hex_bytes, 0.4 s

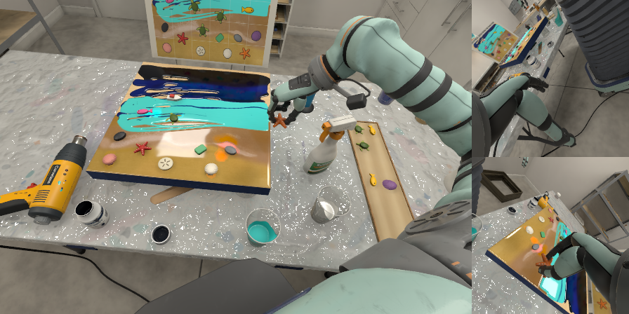R 119 368 353, 1 100 0, -99 1 12, 8, tips 13 26 105, 13 55 105, 5 37 57. L -563 510 -91, 6 100 -5, -66 0 -75, 81, tips 13 16 100, 18 -95 101, 3 -95 102. Base. Head -25 50. Camera 611, 4 83 56, 100 -5 0

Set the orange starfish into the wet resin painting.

9BD9F19FE80F7EA508FFF800800800800800800800800800800800800800800800000800800800800800800800800800800800800800800
